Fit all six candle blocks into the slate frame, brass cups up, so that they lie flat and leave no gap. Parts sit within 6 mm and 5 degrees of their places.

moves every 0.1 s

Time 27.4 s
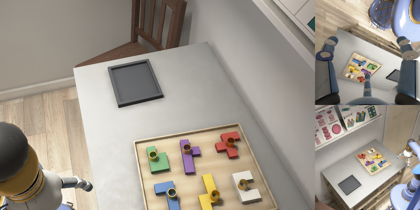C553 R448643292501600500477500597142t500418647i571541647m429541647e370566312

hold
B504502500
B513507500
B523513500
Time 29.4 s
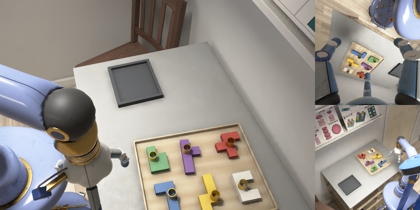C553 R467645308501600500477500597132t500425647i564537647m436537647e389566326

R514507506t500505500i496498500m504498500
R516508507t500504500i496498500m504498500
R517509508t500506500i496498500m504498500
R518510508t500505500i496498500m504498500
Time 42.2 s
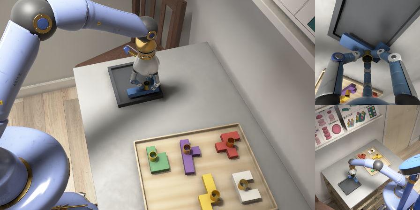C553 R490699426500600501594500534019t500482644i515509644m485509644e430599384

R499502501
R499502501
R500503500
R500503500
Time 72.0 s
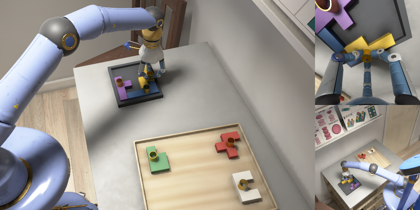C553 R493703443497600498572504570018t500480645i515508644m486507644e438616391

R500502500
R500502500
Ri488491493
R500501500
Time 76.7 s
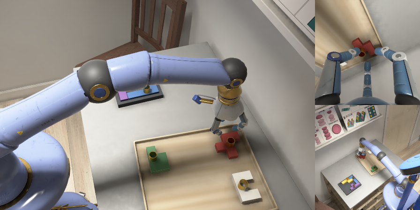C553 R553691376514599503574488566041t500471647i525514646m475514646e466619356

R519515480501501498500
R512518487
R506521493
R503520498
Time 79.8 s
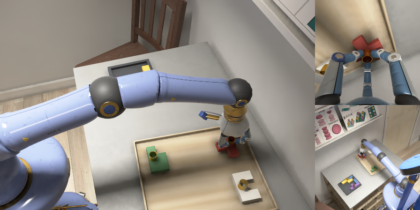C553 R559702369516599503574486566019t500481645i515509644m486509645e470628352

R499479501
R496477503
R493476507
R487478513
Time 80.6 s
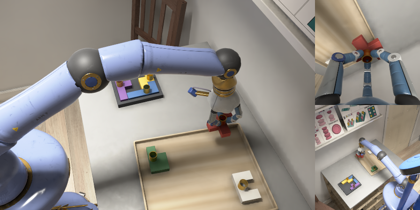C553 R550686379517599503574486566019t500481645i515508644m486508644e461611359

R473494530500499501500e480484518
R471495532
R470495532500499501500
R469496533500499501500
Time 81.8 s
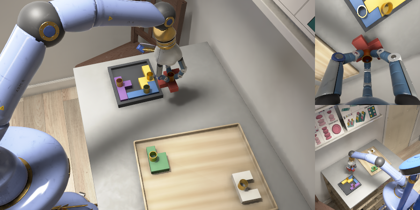C553 R509683424514599503571487569019t500481645i515508644m486508644e436597378

R470501532500499501500
R471502531500499501500
R471502531500499500500e483505516
R473502529500499500500
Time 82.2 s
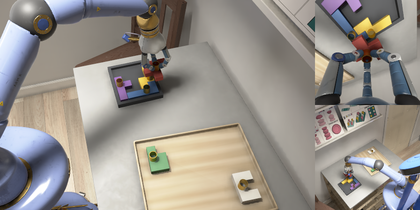C553 R497684438514599503570488570019t500481645i515508644m485507644e429598384

R473503528
R475504526500499500500
R477506524
R481509520500499501500
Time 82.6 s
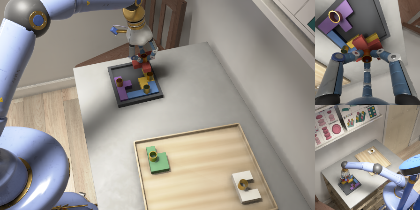C553 R487685448514599503569488571019t500481645i515508644m485507644e424601390

R484512517
R489516512
R493517507
R497516502
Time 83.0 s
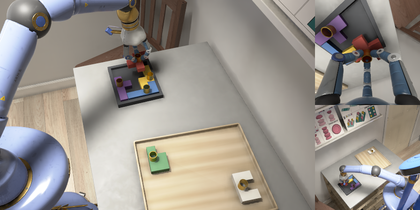C553 R481692455513599503569489572019t500481645i515508644m485507644e423605393

R499512500
R500509500
R500506500
hold
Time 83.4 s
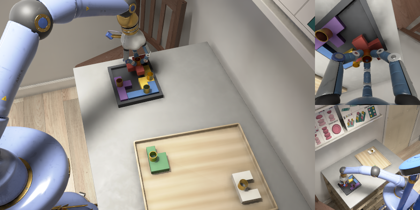C553 R481697455513599503569489572019t500481645i515508644m485507644e424607394

hold
hold
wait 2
R501500500i486490492
R501500500499500501500
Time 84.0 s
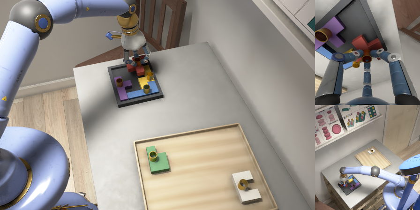C553 R481697455513599503569489572019t500481645i515508644m485507644e424607394

R501501500
R502502500499500501500
R501502500500500501500
R500502500
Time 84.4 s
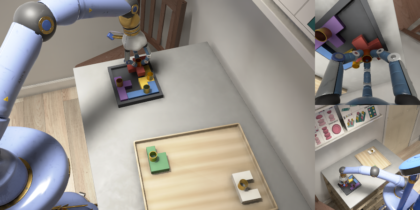C553 R481698455511599502569491572019t500481645i515507644m485507644e425609395

R500502500
R500503500
R500504500
R499504499
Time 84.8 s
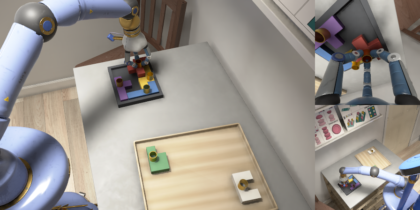C553 R481700455511599502569491572019t500481645i515507644m485507644e425609395

R499504499
R500504500
R500504500
R500503500
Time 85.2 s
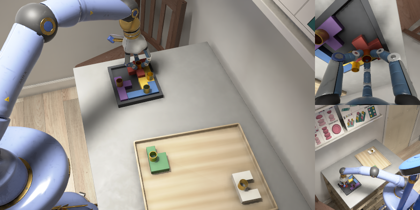C553 R481701455511599502569491572019t500481645i515507645m485507644e425610395

R500503500
R500504500
R500503500
R500503500
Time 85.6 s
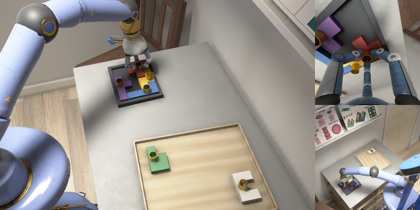C553 R481703455511599502569491572019t500481645i515507645m485507644e426611395

R500503500
R500502500
R500502500
hold
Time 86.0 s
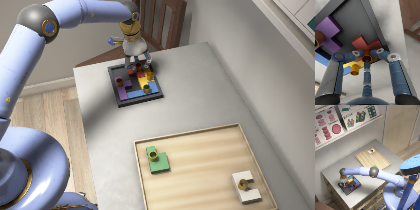C553 R481704455511599502569491572019t500481645i515507644m485507644e426611396

R500501500i485490491m514489492
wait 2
Rt500507497i492495496m507495496
Rt500501500i499500500m500500499
Rt500499500i501500500m499500500
Rt500498500i501501500m499501500
Rt500498500i502501500m499501500
Rt500497500i502501500m498501500
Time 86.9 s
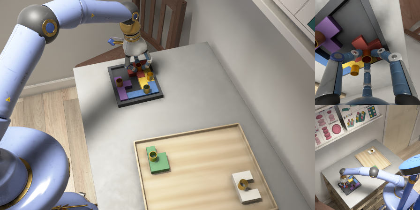C553 R481705455511599502569491572024t500478646i517509645m483509645e426611396

Rt500494500i507504500m493504500
Ri507505501m493505501
R500500500t500496501
hold
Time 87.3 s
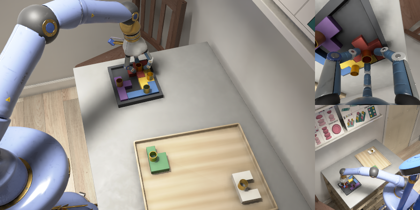C553 R481705455511599502569491572037t500472646i523513646m477513645e426611396

Rt500499501i502501501m498501501
Ri501501501
Rt500498501m499501501
Rt500498500
hold
R500500499t500497500
R500498499
R500494500t500498501
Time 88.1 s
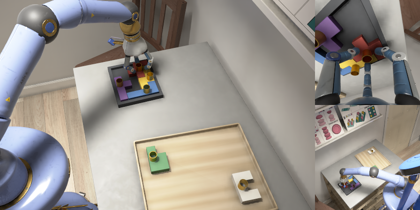C553 R481704455511599502569491572042t500470646i525514647m475515647e426611396

R500491500t500500501
R500488499t500501500
R501484499
R503482497
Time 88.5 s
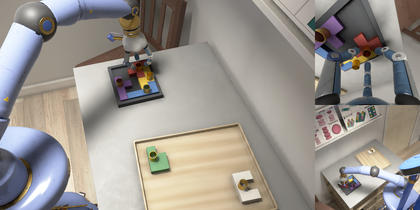C553 R482698455511599502569490572042t500471647i525514647m475515647e425609395

R505482492
R508483487
R512485482
R516488477500502500500
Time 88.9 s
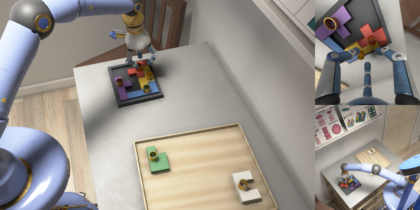C553 R486692449511599503569490572042t500471647i525514647m475515647e426604391

R518492474500504500500
R519494471500505500500
R521495470500505500500
R522495469500507500500
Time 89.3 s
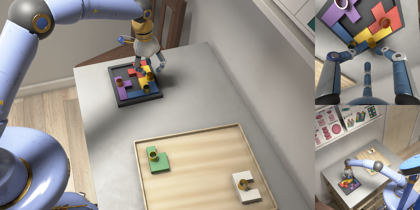C553 R494689436511599502574490566042t500471647i525514647m475515647e429599385

R523495467501508500500
R523496465501509500500e507493489
R524497464501510500500
R524498464500510500500
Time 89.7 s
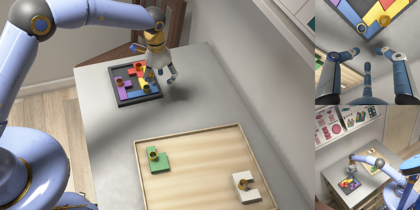C553 R503688423512599503582489556042t500471647i525514647m475515647e432596379

R525499463501511500500
R526498462501512500500
R526498461501512500500
R526499462501512499500
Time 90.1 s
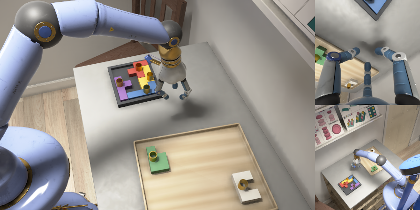C553 R514687407512599502590488541042t500471647i525514647m475515647e437595373

R526499461501513499500
R527499461501513500500
R528500460501513500500
R527501461501513499500
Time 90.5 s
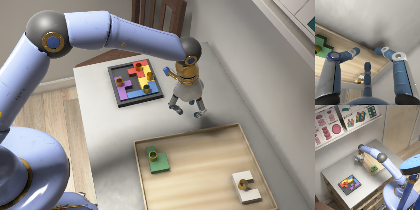C553 R527687387513599501597487520042t500471647i525514647m475515647e444596368

R527501461501513499500
R528501460502513499500
R527501462502513500500e518512489
R526501462501512500500
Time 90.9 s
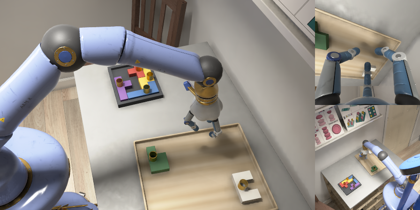C553 R538687370513599501599487501042t500471647i525514647m475515647e452600362

R526502464501512499500
R525503464501511499500
R523503465501511499500
R522504467501510499500
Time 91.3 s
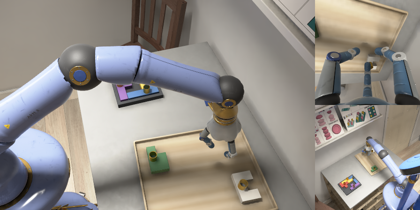C553 R549689355514599500598487484042t500471647i525514647m475515647e460607355

R521504468501509499500
R520504469501508499500
R519505471501507499500
R518508474501506500500
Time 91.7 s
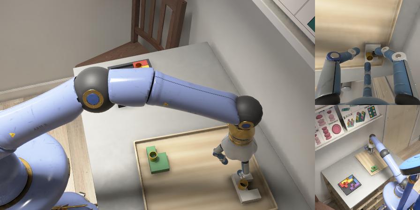C553 R557691342514599500595487473042t500471647i525514647m475515647e467615347

R517510476500505500500
R514513480500503499500
R510516484500502499500
R506518490
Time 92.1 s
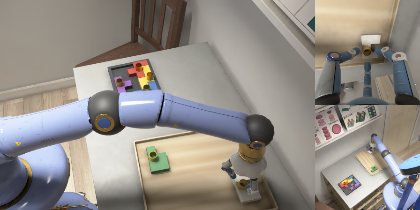C553 R562697334514599499594487468042t500471647i525514647m475515647e472625340

R503518496
R501516498
R501513499
R500510500
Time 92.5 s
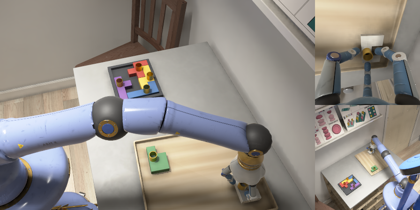C553 R563704333514599499594487468042t500471647i525514647m475515647e473629339

R500506501
R500503501
hold
hold
hold
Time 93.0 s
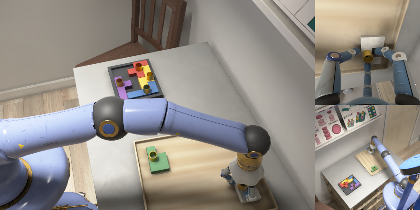C553 R563705333514599500594486468042t500471647i525514647m475515647e474630339

R501499500t500502499i498499499m502498499
Rt500506498i492495497m508495497
Rt500505500i496498500m504498500
R500500500t500503501m502499501
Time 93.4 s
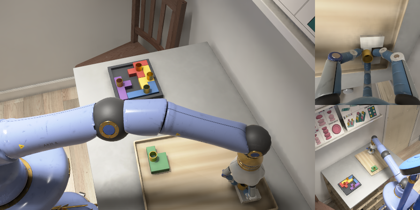C553 R563705333514599499594486468031t500475645i520512645m480512645e474630339

Rt500501500i499499500m501499500
Rt500508497i489494495m511494495
Rt500502499i498498499m503498499
Rt500505499i494496498m507496498
